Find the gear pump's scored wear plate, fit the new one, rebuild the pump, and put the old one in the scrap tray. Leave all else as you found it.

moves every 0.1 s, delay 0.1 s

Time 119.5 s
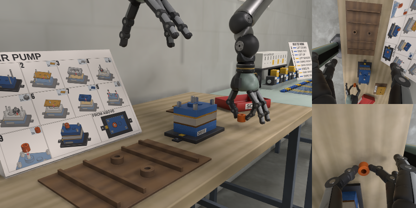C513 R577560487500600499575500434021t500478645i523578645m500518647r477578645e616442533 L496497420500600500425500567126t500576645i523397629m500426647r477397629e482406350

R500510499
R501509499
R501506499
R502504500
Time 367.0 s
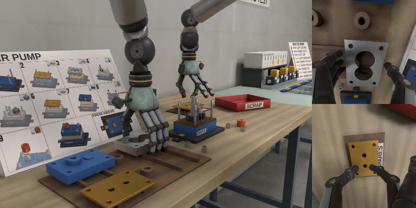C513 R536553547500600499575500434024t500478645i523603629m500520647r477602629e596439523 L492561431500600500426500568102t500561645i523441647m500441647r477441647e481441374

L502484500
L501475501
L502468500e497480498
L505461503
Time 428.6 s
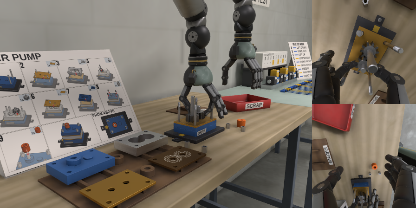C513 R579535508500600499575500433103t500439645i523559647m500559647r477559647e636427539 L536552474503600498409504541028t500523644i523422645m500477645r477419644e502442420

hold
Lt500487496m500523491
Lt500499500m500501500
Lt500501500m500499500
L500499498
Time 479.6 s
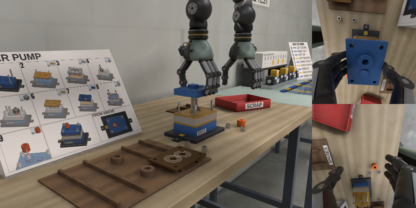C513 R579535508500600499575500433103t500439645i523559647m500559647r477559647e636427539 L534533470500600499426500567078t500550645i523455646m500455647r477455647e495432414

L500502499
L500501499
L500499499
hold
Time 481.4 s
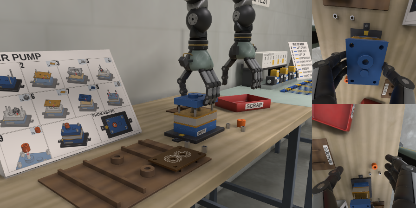C513 R579535508500600499575500433103t500439645i523559647m500559647r477559647e636427539 L534540470500600499426500567078t500550645i523455647m500455647r477455647e496436415

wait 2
L501504499
L501510499
L501511499
L501509498
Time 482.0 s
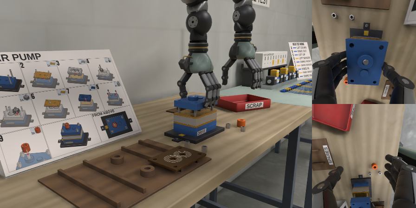C513 R579535508500600499575500433103t500439645i523559647m500559647r477559647e636427539 L534543470500600499426500567078t500550645i523455647m500455647r477455647e497439415

L501506498
L500503498
L500501498
L500500498
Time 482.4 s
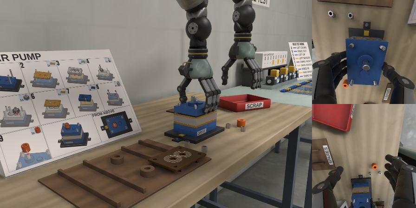C513 R579535508500600499575500433103t500439645i523559647m500559647r477559647e636427539 L534547470500600499426500567078t500550645i523455647m500455647r477455647e498440415

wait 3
L500500498t500481499i500510500m500510500r500510500
Lt500501500i500501500m500501500r500501500
Li500499500m500499500r500499500
hold
Lt500499500i500499500m500499500r500499500
Lt500501500i500499500m500499500r500499500
Lt500504500i500495500m500495500r500495500
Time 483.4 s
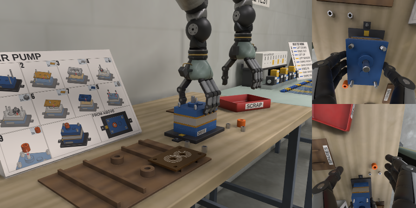C513 R579535508500600499575500433103t500439645i523559647m500559647r477559647e636427539 L534547470500600499426500567083t500553645i523452647m500453647r477453647e498440415

Lt500508500i500491500m500491500r500490500
Lt500509500i500489500m500489500r500489500
Lt500506500
hold
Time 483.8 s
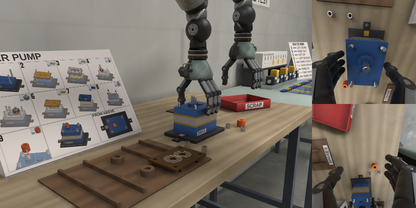C513 R579535508500600499575500433103t500439645i523559647m500559647r477559647e636427539 L534547470500600499426500567101t500561645i523442647m500442647r477442647e498440415

Lt500501500
hold
L500499499
L500495499
L500489499
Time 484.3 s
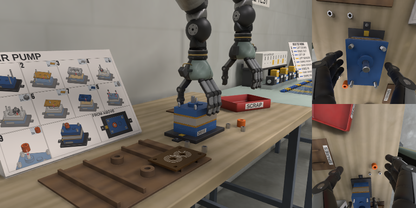C513 R579535508500600499575500433103t500439645i523559647m500559647r477559647e636427539 L534547470500600499426500567103t500561645i523441647m500441647r477441647e498440415

L500481499
L499474499
L500473498
L501476494
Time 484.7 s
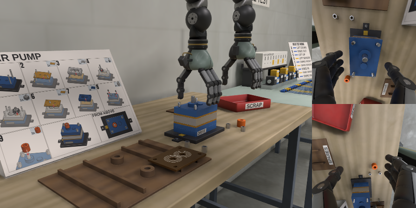C513 R579535508500600499575500433103t500439645i523559647m500559647r477559647e636427539 L534538470500600500426500567103t500561645i523441647m500441647r477441647e496436415

L501481489
L501487483500501500500
L501492475500502500500
L500497468500502500500e488495481
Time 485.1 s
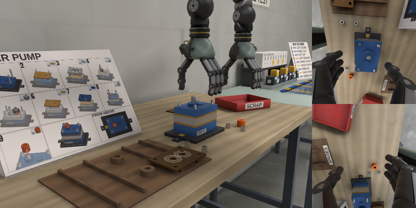C513 R579535508500600499575500433103t500439645i523559647m500559647r477559647e636427539 L534531463500600500427500568103t500562645i523441647m500441647r477441647e492431410

L500499462500502500500
L500500458500503500500
L500503456500503500500
L500505458499502500500
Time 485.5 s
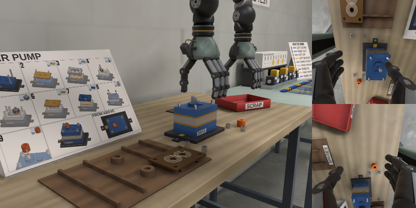C513 R579535508500600499575500433103t500439645i523559647m500559647r477559647e636427539 L534531445499600500430499571103t500562645i523441647m500441647r477441647e486431398

L500511464499502500500
L501522469500502500500
L502530477
L502533486500501500500
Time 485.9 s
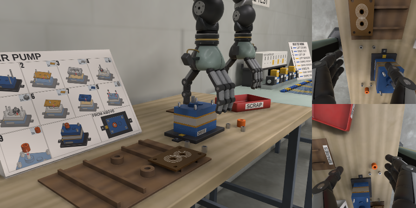C513 R579534508500600499575500433103t500439645i523559647m500559647r477559647e636427539 L534540432499600500432500573103t500562645i523441647m500441647r477441647e484437389

L501531493e503518499
L500528497
L499521499500500500500
L499515498
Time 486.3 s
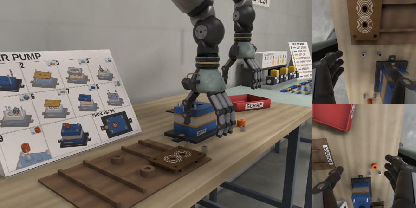C513 R579535508500600499575500433103t500439645i523559647m500559647r477559647e636427539 L534553431499600499432500573103t500562645i523441647m500441647r477441647e485444389

L500509498
L501506498
L501504499
L501502499
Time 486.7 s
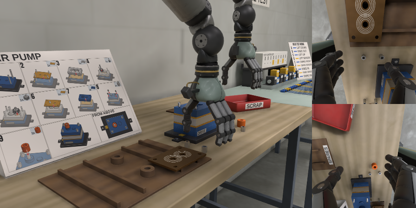C513 R579534508500600499575500433103t500439645i523559647m500559647r477559647e636427539 L534556430499600499432500573103t500562645i523441647m500441647r477441647e486447389

L501501499
hold
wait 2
Li500497500m500499500r500497500
Lt500504501i500487498m500495501r500490498
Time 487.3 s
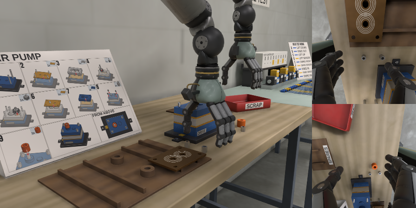C513 R579535508500600499575500433103t500439645i523559647m500559647r477559647e636427539 L534556430499600499432500573103t500561645i523440647m500441647r477440647e486447389

Lt500509501i500471492m500490501r500473493
Lt500510501i500469489m500488500r500465487
Lt500510499i500472485m500491499r500472487
Lr500485491
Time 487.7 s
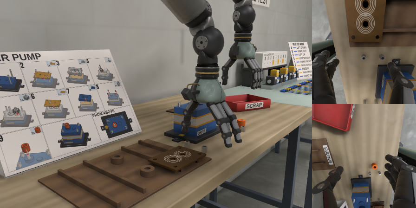C513 R579535508500600499575500433103t500439645i523559647m500559647r477559647e636427539 L534556430499600499432500573126t500572646i523407636m500428647r477406636e486447389

Li500491493r500492494
Lr500495496
Lt500501500
Lt500496500m500504500
Lt500492500m500507500
Lt500489500m500510500
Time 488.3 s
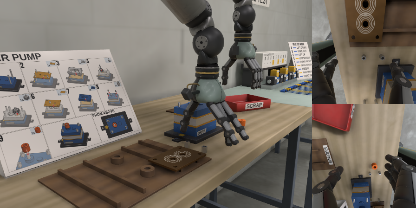C513 R579535508500600499575500433103t500439645i523559647m500559647r477559647e636427539 L534556430499600499432500573126t500573645i523398629m500429647r477398630e486447389

Lt500489500m500510500
Lt500491500m500510500
Lt500493500m500510500
Lt500494500m500511500
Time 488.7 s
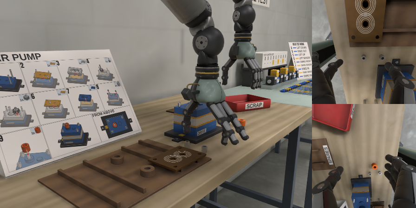C513 R579535508500600499575500433103t500439645i523559647m500559647r477559647e636427539 L534556430499600499432500573099t500560645i523398629m500443647r477398630e486447389

Lt500494500m500511500
Lt500493500m500511500
Lt500492500m500511500
Lt500492500m500512500
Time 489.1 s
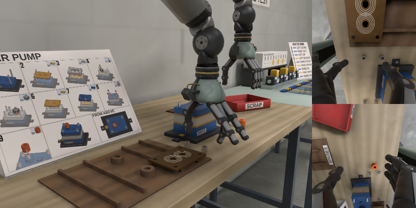C513 R579535508500600499575500433103t500439645i523559647m500559647r477559647e636427539 L534556430499600499432500573079t500553646i523398629m500457647r477398630e486447389

Lt500492500m500512500
Lt500491500m500512500
Lt500491500m500512500
Lt500491500m500512500
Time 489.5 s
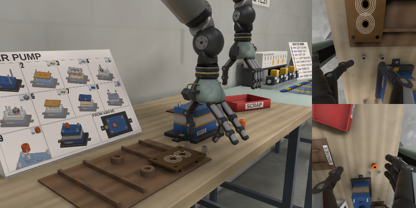C513 R579535508500600499575500433103t500439645i523559647m500559647r477559647e636427539 L534556430499600499432500573055t500544646i523398629m500471647r477398630e486447389

Lt500491500m500506500
Lt500490499m500505499
Lt500489499
Lt500488500m500502500
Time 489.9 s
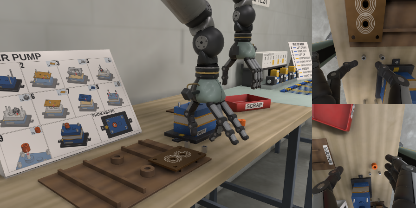C513 R579535508500600499575500433103t500439645i523559647m500559647r477559647e636427539 L534556430499600499432500573037t500533645i523398629m500479646r477398630e486447389

Lt500488500
Lt500497499i500501501m500507499r500501500
Lt500499500i500499500m500501500r500499499
Lt500497500r500499499
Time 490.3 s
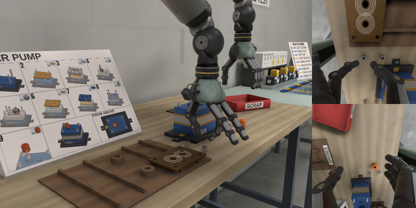C513 R579535508500600499575500433103t500439645i523559647m500559647r477559647e636427539 L534556430499600499432500573025t500525645i523397629m500483646r477399630e486447389

Lt500495499i500501501m500504499r500500501
L500501498500499500500t500490497i500504503m500512495r500505505
L500503498500497500500t500499500i500499499m500498500r500501500
L500505498500495500500t500501501i500497497m500494502r500499499
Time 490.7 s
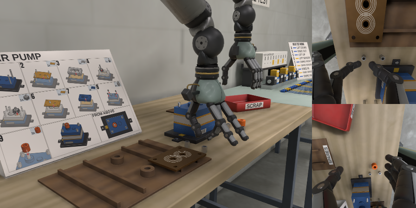C513 R579535508500600499575500433103t500439645i523559647m500559647r477559647e636427539 L534557430499600499431500572013t500519643i523402633m500488644r477401632e486448388

L500508498500496500500i500496496
L500510498500497500500i500496496
L500511499i500497498
L500510499i500498498
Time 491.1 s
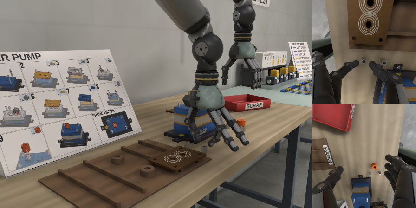C513 R579534508500600499575500433103t500439645i523559647m500559647r477559647e636427539 L534562430500600499427500569023t500521645i523400632m500481647r477397629e486451388

L500508498i500497497
L500505499
L500503499
hold
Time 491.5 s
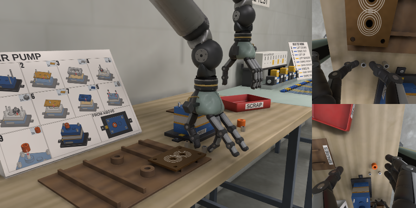C513 R579535508500600499575500433103t500439645i523559647m500559647r477559647e636427539 L534564430500600499427500569023t500521645i523398629m500481647r477397629e487452388

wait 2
Lt500497500m500504500
Lt500495500m500505500
Lm500505500
Lt500495500m500505500
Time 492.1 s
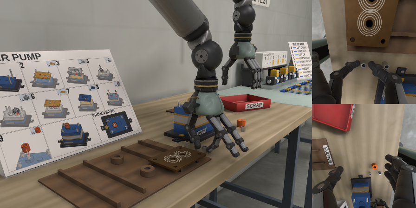C513 R579535508500600499575500433103t500439645i523559647m500559647r477559647e636427539 L534564430499600499427500569016t500518645i523397629m500485647r477397629e487452388

Lt500495500m500505500
Lt500495500m500505500
Lt500498499m500504498
Lt500493497i500504503m500512494r500503503
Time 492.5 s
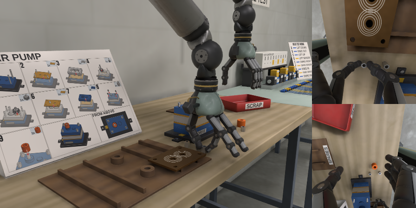C513 R579535508500600499575500433103t500439645i523559647m500559647r477559647e636427539 L533564430499600499427500569010t500515645i523397629m500487647r477397629e487452388

Lt500488494i500506505m500520490r500506505
Lt500486493i500506505m500522489r500506505
Lt500486494i500506505r500506505
Li500506505r500506505
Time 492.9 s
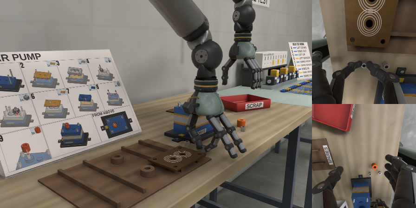C513 R579535508500600499575500433103t500439645i523559647m500559647r477559647e636427539 L533564430499600499427500569007t500514644i523404634m500489646r477403634e487452388

Li500507505r500506505
Li500507504r500506504
Li500507504
Li500507504r500503502
Li500507504r500504502
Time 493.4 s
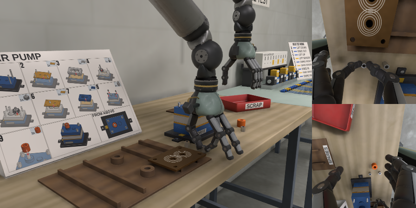C513 R579535508500600499575500433103t500439645i523559647m500559647r477559647e636427539 L534564430499600499427500569007t500514644i523413641m500489646r477411640e487452388

Li500507504r500504502
hold
Li500503501r500504502
Lr500505502
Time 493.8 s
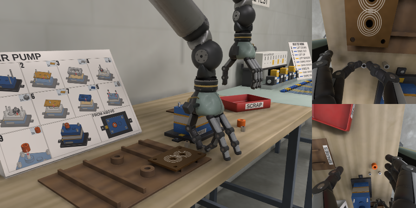C513 R579535508500600499575500433103t500439645i523559647m500559647r477559647e636427539 L534564430499600499427500569007t500514644i523422645m500489646r477418643e487452388

hold
L501498500i500501500r500504502
L501492500
L501484499
L500475499
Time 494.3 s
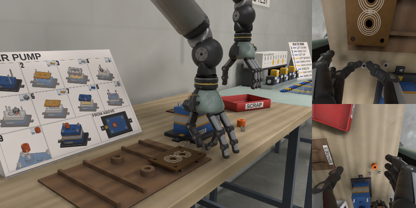C513 R579535508500600499575500433103t500439645i523559647m500559647r477559647e636427539 L534561430500600499427500569007t500514644i523423645m500489646r477421645e486450388

L499468499
L500461499e493474500
L500457500500498500500e494470502
L500459502500493500500
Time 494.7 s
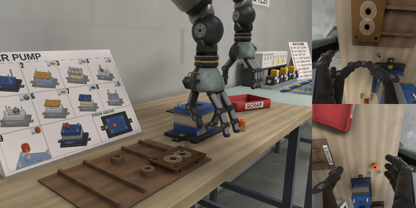C513 R579534508500600499575500433103t500439645i523559647m500559647r477559647e636427539 L533545430499600500426500568007t500514644i523423645m500489646r477422645e484440387

L499464504500488500500
L497473508500481500500
L496481511500473499500e502479509
L496490513499468499500e502481512
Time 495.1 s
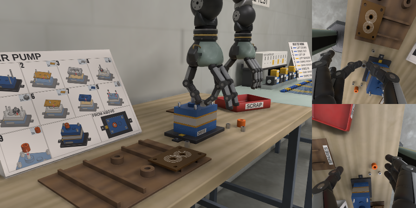C513 R579535508500600499575500433103t500439645i523559647m500559647r477559647e636427539 L532532433500600500410500544007t500514644i523423645m500489646r477422645e483431389

L495496514499466500500
L495499516500463500500
L494500517500459500500
L493500517500458500500e503503508
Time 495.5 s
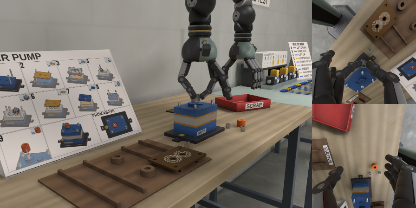C513 R579535508500600499575500433103t500439645i523559647m500559647r477559647e636427539 L529531441501600499401500488007t500514644i523423645m500489646r477422645e484430392

L493499518500457500500e504495512
L494499518501458500500e504495511
L494499517500458500500e503500508
L494500517500458500500
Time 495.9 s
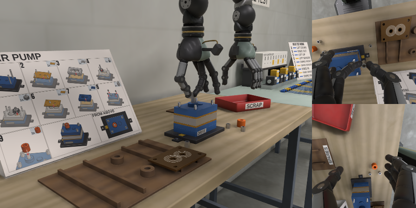C513 R579534508500600499575500433103t500439645i523559647m500559647r477559647e636427539 L526531448501600499428500431007t500514644i523423645m500489646r477422645e485429396

L493500517500457500500
L493499517500458500500e504498510
L493499518501458500500e505495512
L493499518501458500500e505500511
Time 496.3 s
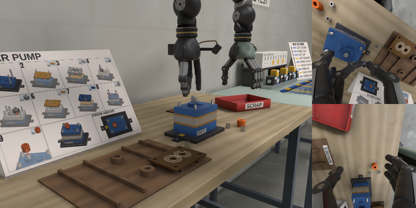C513 R579534508500600499575500433103t500439645i523559647m500559647r477559647e636427539 L523532456501600500484500401007t500514644i523423645m500489646r477422645e487430400

L495499516500460500500e504507507
L495499513500465500500e504508507
L496499510501472500500
L497500507501478500500
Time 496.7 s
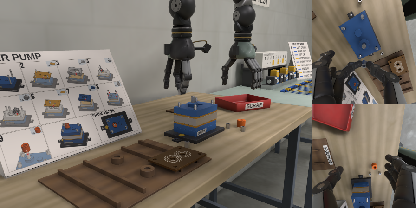C513 R579535508500600499575500433103t500439645i523559647m500559647r477559647e636427539 L521531463501600501537500407007t500514644i523423645m500489646r477422645e489433403

L497502505500484500500
L498506503500490500500
L499509501500495500500
L500508499
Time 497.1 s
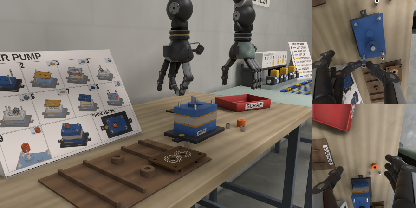C513 R579535508500600499575500433103t500439645i523559647m500559647r477559647e636427539 L520534465501600501553500415007t500514644i523423645m500489646r477422645e490435404

L500505498
L500503498
L501501499
hold
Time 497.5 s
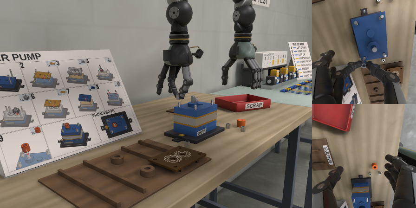C513 R579535508500600499575500433103t500439645i523559647m500559647r477559647e636427539 L520536465501600501553500415007t500514644i523423645m500489646r477422645e490436404

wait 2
Li500491495r500491495
hold
Li500491495r500491495
Li500491495r500491495
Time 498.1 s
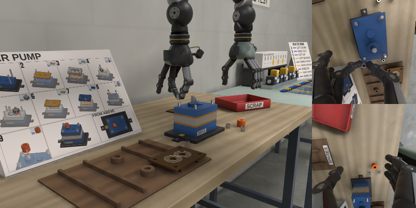C513 R579535508500600499575500433103t500439645i523559647m500559647r477559647e636427539 L520536465501600501553500415007t500514644i523416641m500489646r477414641e490436405

Li500491495r500491494
Li500492494r500492494
Li500492494r500494495
Li500493494r500493494
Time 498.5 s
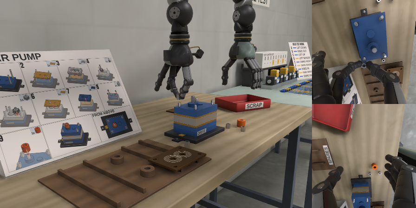C513 R579535508500600499575500433103t500439645i523559647m500559647r477559647e636427539 L520536465501600501553500415007t500514644i523406635m500489646r477404635e490436405

hold
hold
L501503499
L502507499
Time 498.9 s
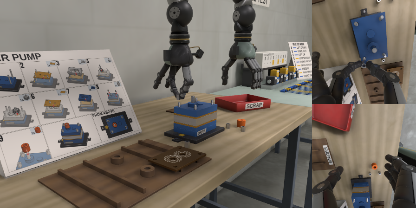C513 R579535508500600499575500433103t500439645i523559647m500559647r477559647e636427539 L520536465501600501553500415007t500514644i523400630m500489646r477399630e490437405

L502507499
L501505499
hold
L501501498
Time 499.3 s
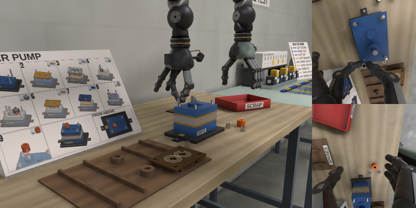C513 R579535508500600499575500433103t500439645i523559647m500559647r477559647e636427539 L521539465501600501553500415007t500514644i523400630m500489646r477398630e491438405

hold
hold
hold
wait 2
L500500498500500498500i500500501r500498498
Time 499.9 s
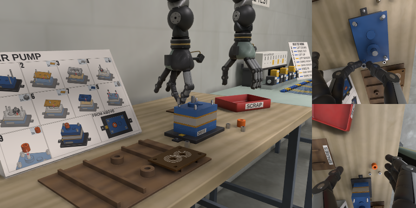C513 R579535508500600499575500433103t500439645i523559647m500559647r477559647e636427539 L521539465501600501553500415007t500513644i523400630m500489646r477398630e491439405

L499501499500500496500
L499501499500500495500i500499500
L500501498501500494500i500497498
L500501498501500494500
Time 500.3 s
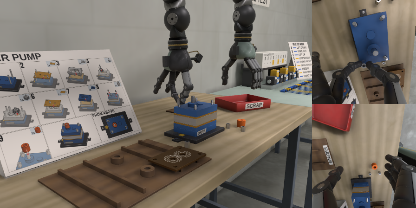C513 R579535508500600499575500433103t500439645i523559647m500559647r477559647e636427539 L521540465507600501552497415007t500513644i523398630m500489646r477397628e490440403

L500501498500500495500
L501500498500500497500
L501500499500501498500
L501500499501508499500
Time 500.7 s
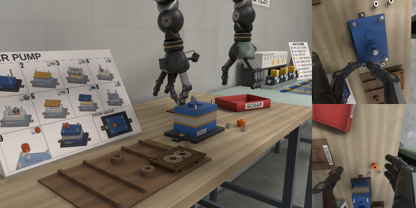C513 R579535508500600499575500433103t500439645i523559647m500559647r477559647e636427539 L520541465514599501552494415008t500514644i523397629m500489646r477397628e489441401

L501500498503519500500e501494505
L501500498505534500500
L501500498506547500500
L501500498507553500500e502486509
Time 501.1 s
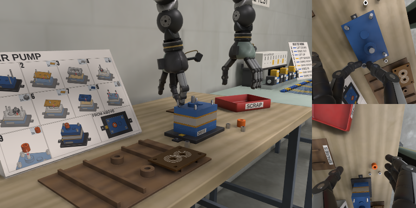C513 R579535508500600499575500433103t500439645i523559647m500559647r477559647e636427539 L520541465514599501516499401007t500514644i523397629m500489646r477397628e489437402

L501500498507554500500
L501500498508555501500
L501500498508553501500e502487506
L500500498508554500500
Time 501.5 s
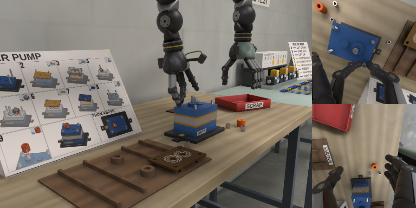C513 R579535508500600499575500433103t500439645i523559647m500559647r477559647e636427539 L520541465514599500439509421007t500514644i523397629m500489646r477397628e489430405

L500500498507555500500e504485510
L500500498507554501500
L501500499508555500500
L501500499508554500500
